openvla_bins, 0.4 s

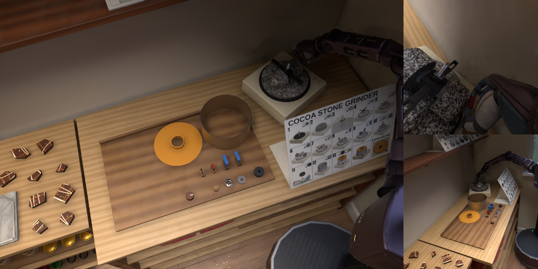R 400 -301 1278, 7 45 89, -60 -69 40, 11, tips 14 22 91, 15 54 92, 5 38 52, -8 36 47, -18 35 43. Base. Camera 1156, -7 -47 -88

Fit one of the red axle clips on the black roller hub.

129 130 133 128 128 128 0 128 128 128 128 128 128 128 128 128 128 128 128 128 128 128 128 128 128
